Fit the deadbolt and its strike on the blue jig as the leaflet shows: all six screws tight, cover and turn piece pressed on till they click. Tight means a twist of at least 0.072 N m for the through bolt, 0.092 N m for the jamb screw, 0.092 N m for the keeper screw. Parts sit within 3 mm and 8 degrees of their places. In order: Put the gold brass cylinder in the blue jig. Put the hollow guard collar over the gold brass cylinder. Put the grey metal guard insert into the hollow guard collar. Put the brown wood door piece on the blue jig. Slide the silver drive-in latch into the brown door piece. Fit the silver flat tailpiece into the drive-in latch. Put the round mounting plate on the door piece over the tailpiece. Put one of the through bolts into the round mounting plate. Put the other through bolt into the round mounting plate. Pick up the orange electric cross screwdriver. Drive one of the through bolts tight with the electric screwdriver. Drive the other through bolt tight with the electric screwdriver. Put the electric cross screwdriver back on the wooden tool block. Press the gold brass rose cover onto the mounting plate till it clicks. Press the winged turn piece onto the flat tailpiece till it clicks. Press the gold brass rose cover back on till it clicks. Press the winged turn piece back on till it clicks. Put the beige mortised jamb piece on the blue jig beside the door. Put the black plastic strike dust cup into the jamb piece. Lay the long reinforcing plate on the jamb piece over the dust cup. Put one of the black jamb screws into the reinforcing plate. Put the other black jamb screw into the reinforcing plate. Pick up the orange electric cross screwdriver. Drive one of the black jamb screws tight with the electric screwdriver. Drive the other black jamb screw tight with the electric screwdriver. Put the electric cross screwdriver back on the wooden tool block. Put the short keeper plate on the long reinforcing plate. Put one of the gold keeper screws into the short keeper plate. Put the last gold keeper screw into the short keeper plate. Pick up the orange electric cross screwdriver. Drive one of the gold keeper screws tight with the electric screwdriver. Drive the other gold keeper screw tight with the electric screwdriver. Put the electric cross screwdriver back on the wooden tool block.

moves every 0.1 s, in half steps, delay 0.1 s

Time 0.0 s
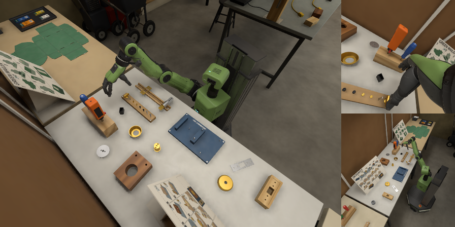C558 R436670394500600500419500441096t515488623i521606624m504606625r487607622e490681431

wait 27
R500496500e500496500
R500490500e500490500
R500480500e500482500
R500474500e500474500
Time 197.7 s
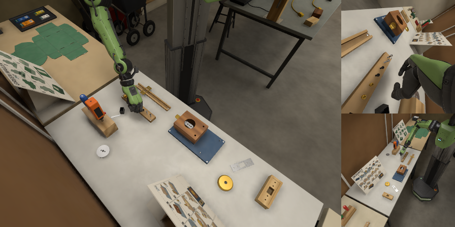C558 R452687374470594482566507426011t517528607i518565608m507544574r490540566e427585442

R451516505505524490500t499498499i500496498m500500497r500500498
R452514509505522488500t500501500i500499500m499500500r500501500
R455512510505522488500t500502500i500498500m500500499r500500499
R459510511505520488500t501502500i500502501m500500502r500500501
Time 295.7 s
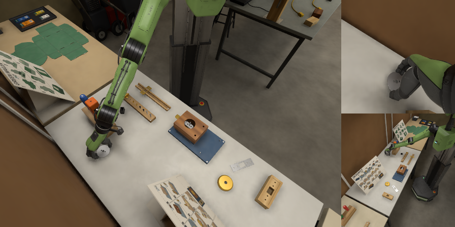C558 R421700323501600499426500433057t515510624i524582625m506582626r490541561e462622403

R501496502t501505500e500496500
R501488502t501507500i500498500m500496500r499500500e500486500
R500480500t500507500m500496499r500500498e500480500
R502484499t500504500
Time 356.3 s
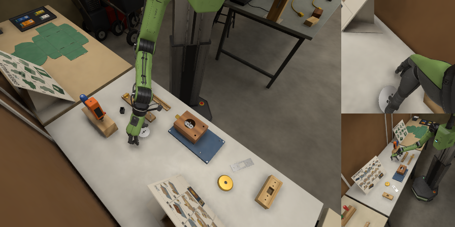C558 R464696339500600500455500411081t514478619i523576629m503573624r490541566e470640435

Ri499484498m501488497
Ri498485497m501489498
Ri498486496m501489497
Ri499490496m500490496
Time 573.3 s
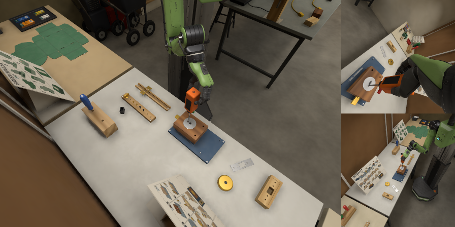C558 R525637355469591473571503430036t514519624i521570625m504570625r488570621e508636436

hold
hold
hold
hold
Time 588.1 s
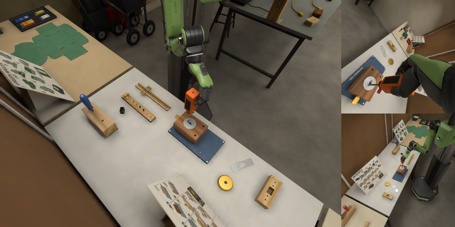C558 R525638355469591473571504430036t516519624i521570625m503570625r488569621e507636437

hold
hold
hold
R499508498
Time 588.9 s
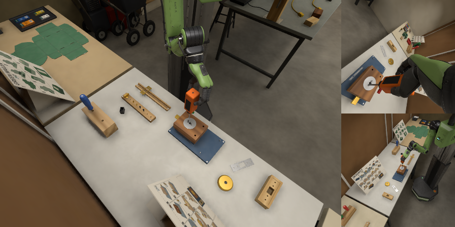C558 R525638354469591473571504430036t515519624i521570625m504570625r488570621e507636437

hold
hold
hold
hold
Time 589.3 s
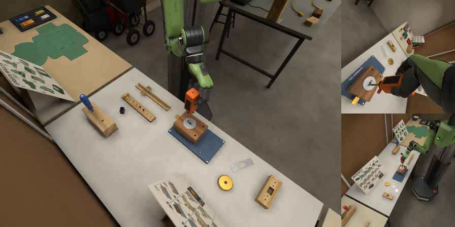C558 R525638355469591473571504430036t516519624i521570625m504570625r488569621e507636437

hold
hold
hold
hold
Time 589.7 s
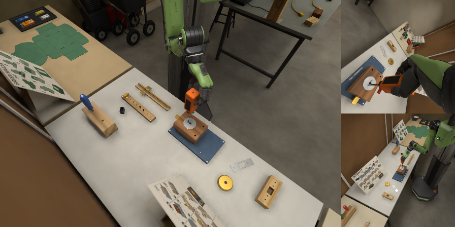C558 R525638355469591473571504430036t516519624i521570625m504570625r488569621e507636437

hold
hold
hold
hold
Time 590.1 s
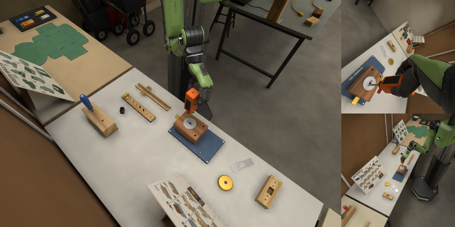C558 R525638354469591473571504430036t516519624i521570625m504570625r488570621e507636437

hold
hold
hold
hold
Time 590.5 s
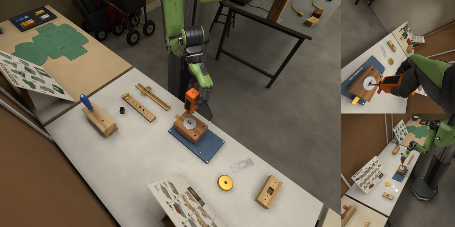C558 R525638354469591473571504430036t515519624i521570625m504570625r488570621e507636437

hold
hold
hold
hold
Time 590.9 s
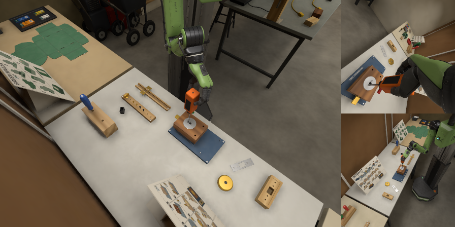C558 R525638354469591473571504430036t515519624i521570625m504570625r488570621e507636437

hold
hold
hold
hold
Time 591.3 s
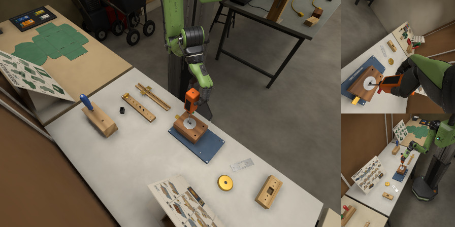C558 R525638354469591473571504430036t515519624i521570625m504570625r488570621e507636437

hold
hold
hold
hold
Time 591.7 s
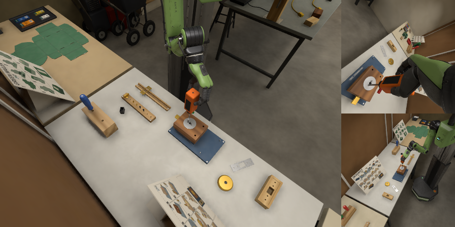C558 R525638354469591473571504430036t515519624i521570625m504570625r488570621e507636437

hold
hold
hold
hold
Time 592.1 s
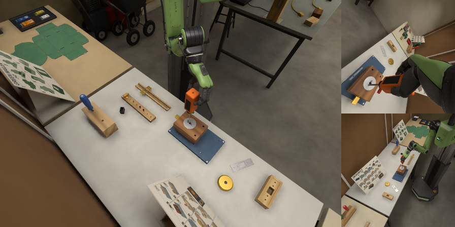C558 R525638354469591473571504430036t515519624i521570625m504570625r488570621e507636437

hold
hold
hold
hold
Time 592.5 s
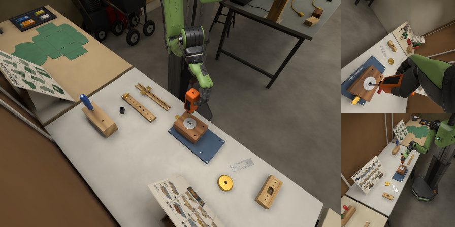C558 R525638354469591473571504430036t515519624i521570625m504570625r488570621e507636437

hold
hold
hold
hold
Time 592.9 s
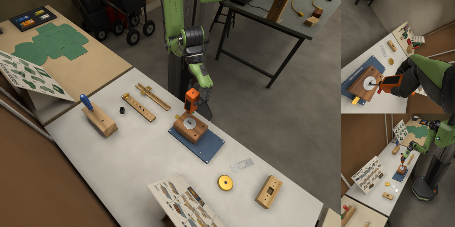C558 R525638354469591473571504430036t515519624i521570625m504570625r488570621e507636437

hold
hold
Rr499495499
hold
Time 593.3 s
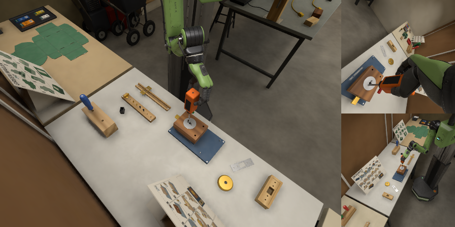C558 R525638354469591473571504430036t515519624i521570625m503570625r488570621e507636437

hold
hold
hold
hold
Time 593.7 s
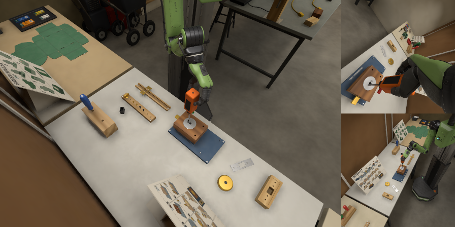C558 R525638354469591473571504430036t515519624i521570625m503570625r487569622e507636437

hold
hold
hold
hold
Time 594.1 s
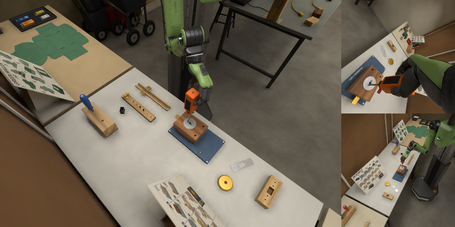C558 R525638354469591473571504430036t515519624i521570625m503570625r487569622e507636437

hold
hold
hold
hold
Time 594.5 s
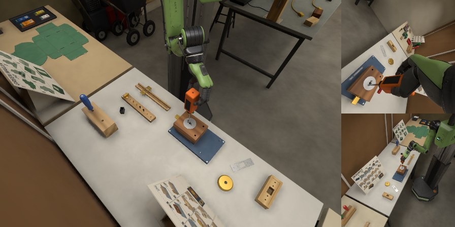C558 R525638354469591473571504430036t516519624i521570625m503570625r487569622e507636437

hold
hold
hold
Rr501494498
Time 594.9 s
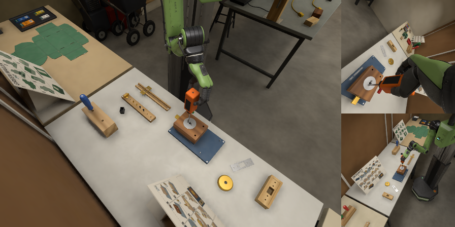C558 R525638355469591473571504430036t516519624i521570625m503570625r487569622e507636437

hold
hold
hold
hold
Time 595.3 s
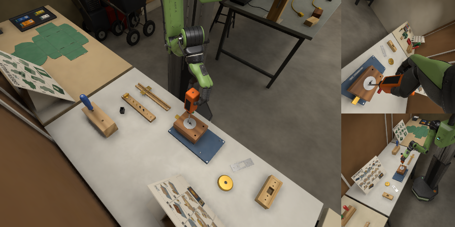C558 R525638355469591474571504430036t516519624i521570625m503570625r487569621e507636437

hold
hold
hold
hold
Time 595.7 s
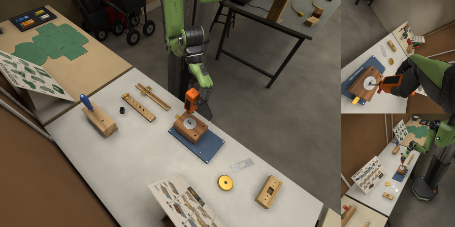C558 R525638355469591474571504430036t516519624i521570625m503570625r487569621e507636437

hold
hold
hold
hold
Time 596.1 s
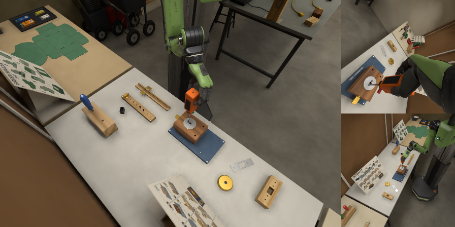C558 R525638355469591474571504430036t516519624i521570625m503570625r487569621e507636437

Rt503537488m501491498r500495499
hold
hold
hold
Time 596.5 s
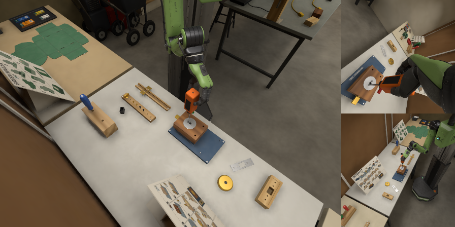C558 R525638354469591473571504430036t515519624i521570625m504570625r487569621e507636437

hold
hold
hold
hold
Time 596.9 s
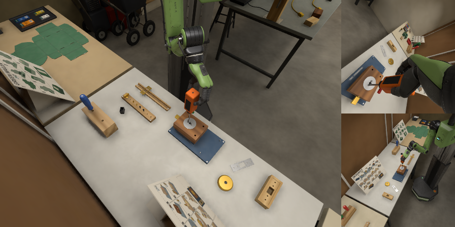C558 R525638354469591473571504430036t515519624i521570625m504570625r487569621e507636437

hold
hold
hold
hold
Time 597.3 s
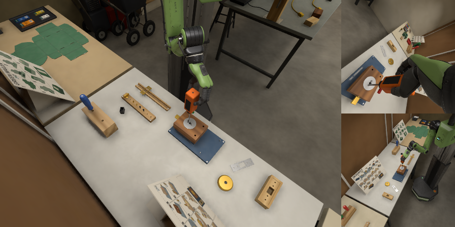C558 R525638355469591473571504430036t515519624i521570625m504570625r487569621e507636437

hold
hold
hold
hold
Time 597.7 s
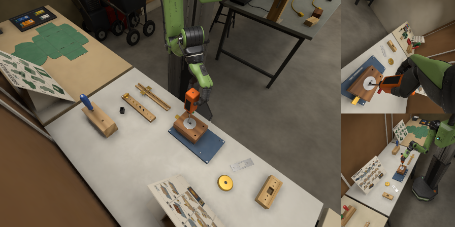C558 R525638355469591473571504430036t515519624i521570625m504570625r487569621e507636437

hold
hold
hold
hold
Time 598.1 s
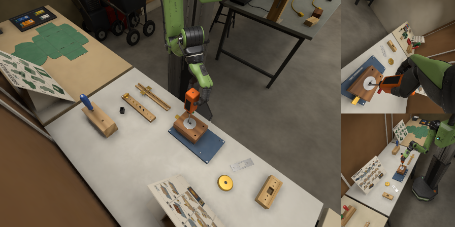C558 R525638354469591473571504430036t515519624i521570625m504570625r487569621e507636437

hold
hold
hold
hold
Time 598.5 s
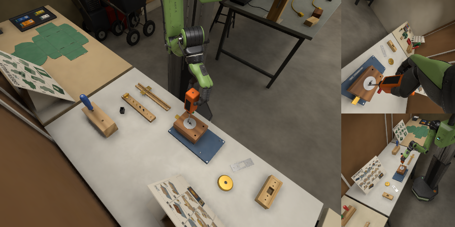C558 R525638354469591473571504430036t515519624i521570625m504570625r487569621e507636437

hold
hold
hold
hold
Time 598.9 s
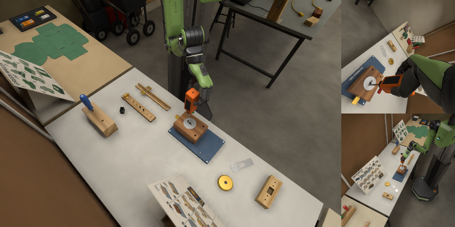C558 R525638354469591473571504430036t515519624i521570625m504570625r487569621e507636437

hold
hold
hold
hold
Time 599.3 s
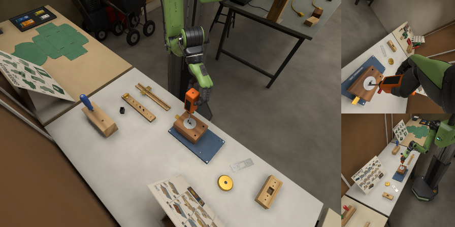C558 R525638354469591473571504430036t515519624i521570625m504570625r487569621e507636437

hold
hold
hold
hold
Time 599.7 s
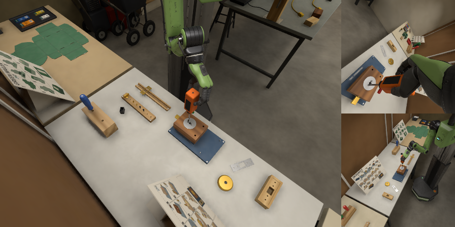C558 R525638354469591473571504430036t515519624i521570625m504570625r487569621e507636437

hold
hold
hold
hold
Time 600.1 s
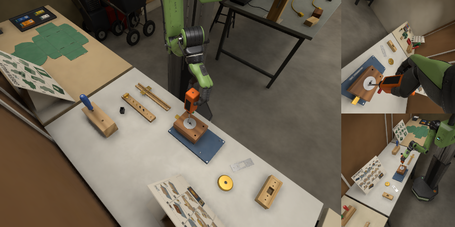C558 R525638354469591473571504430036t515519624i521570625m504570625r487569621e507636437

hold
hold
hold
hold
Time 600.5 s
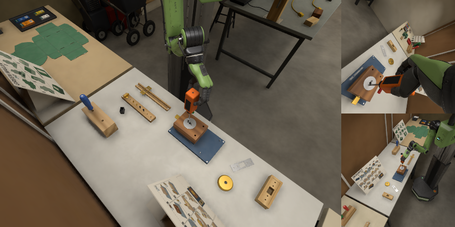C558 R525638354469591473571504430036t515519624i521570625m504570625r487569621e507636437

hold
R499510498t505537488m500490497r501494498
R499512498
hold
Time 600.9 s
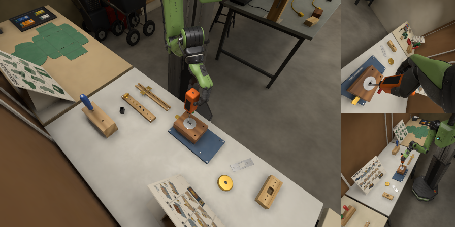C558 R525638354469591473571504430036t515519624i521570625m504570625r487569621e507636437

hold
hold
hold
hold
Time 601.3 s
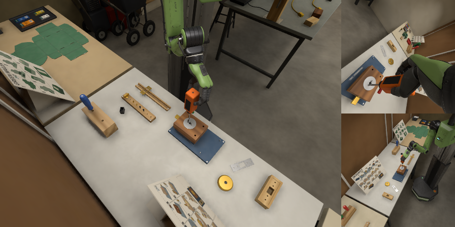C558 R525638354469591473571504430036t515519624i521570625m504570625r487569621e507636437

hold
hold
hold
hold
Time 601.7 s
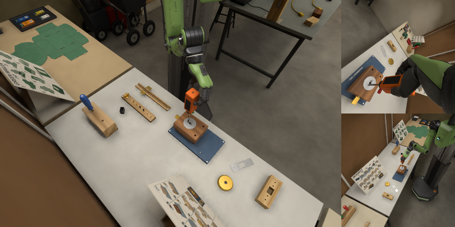C558 R525638355469591473571504430036t515519624i521570625m504570625r487569621e507636437

hold
hold
hold
hold
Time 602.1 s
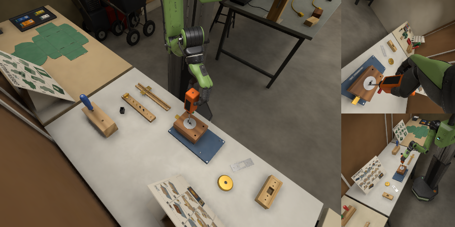C558 R525638354469591473571504430036t515519624i521570625m504570625r487569621e507636437

hold
hold
hold
hold
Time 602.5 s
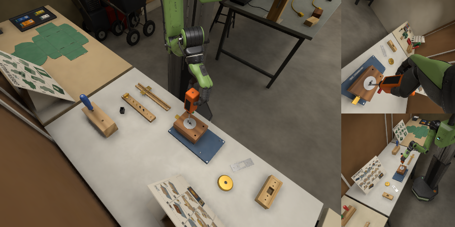C558 R525638354469591473571504430036t515519624i521570625m504570625r487569621e507636437

hold
hold
Ri499479494r501496499
R501510497502500499500
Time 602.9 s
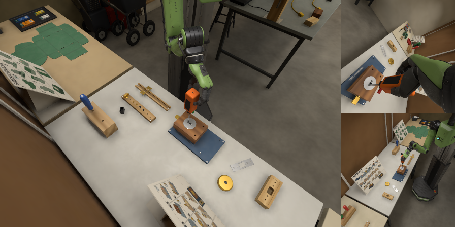C558 R525638354469591473571504430036t515519624i521570625m504570625r487569621e507636437

hold
hold
hold
R499510498
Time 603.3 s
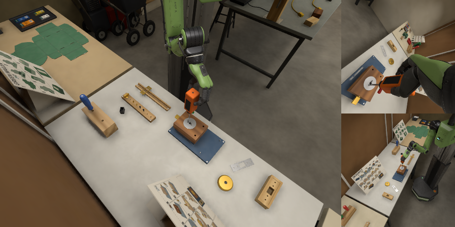C558 R525638354469591474571504430036t515519624i520570625m503570625r488569621e507636437

hold
hold
hold
hold
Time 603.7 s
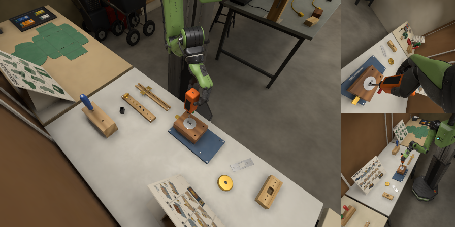C558 R525638354469591473571504430036t515519624i520570625m503570625r488569621e507636437

hold
hold
hold
hold
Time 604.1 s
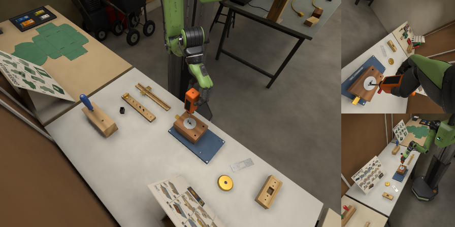C558 R525638354469591473571504430036t515519624i520570625m503570625r488569621e507636437

hold
hold
hold
hold
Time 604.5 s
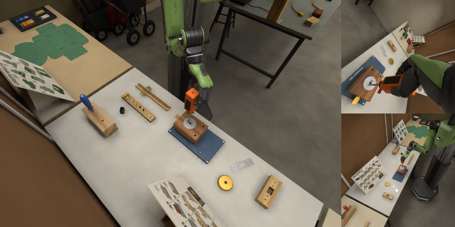C558 R525638355469591474571504430036t515519624i520570625m503570625r488569621e507636437

hold
hold
hold
hold
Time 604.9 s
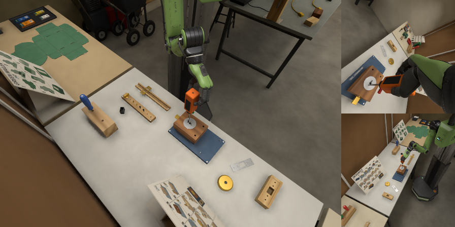C558 R525638354469591473571504430036t515519624i520570625m503570625r488569621e507636437

hold
hold
hold
hold
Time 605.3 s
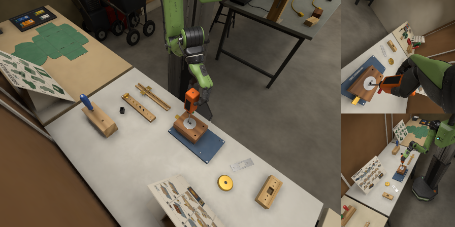C558 R525638354469591474571504430036t515519624i520570625m503570625r488569621e507636437

hold
hold
hold
hold
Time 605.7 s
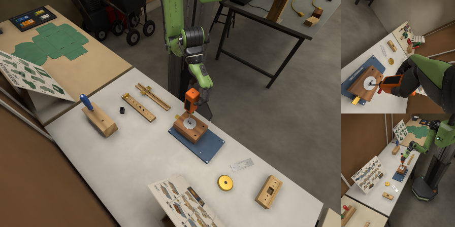C558 R525638354469591474571504430036t515519624i520570625m503570625r488569621e507636437

hold
R499502498
R499494498
R499488498
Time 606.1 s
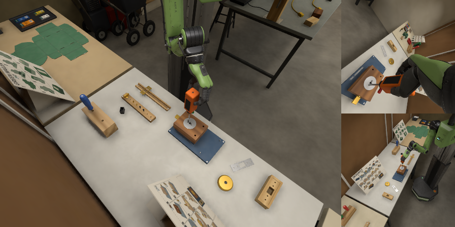C558 R525638355469591474571505430036t516519624i520570625m503570625r488569621e507636437

R499484498
R500478500
R501478502t501537487m501490496
R501478502
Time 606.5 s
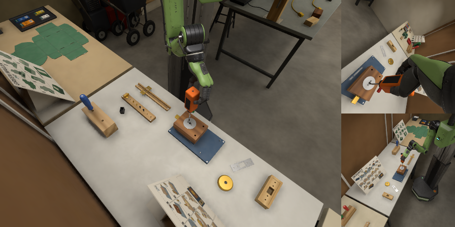C558 R525635354469592474571504430036t518520624i520571626m504570625r488568621e508635434

R500482500
R498488501
Rt500537488i500478493r500497500
hold
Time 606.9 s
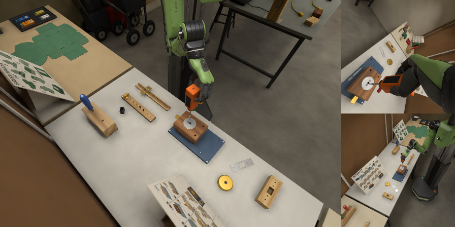C558 R525633354469592474571504430035t518520624i520571625m504570625r488568621e508635433

hold
R500498500
Rt499537488r500495499
hold
hold
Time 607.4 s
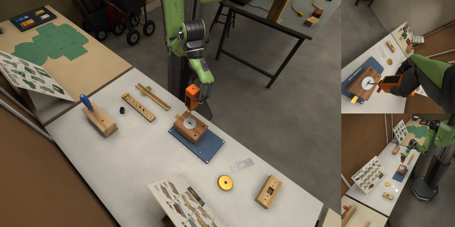C558 R525633354469592474571504430036t517519625i520570625m504570625r488569622e508635433

hold
B500500496
B500500483
B500500467
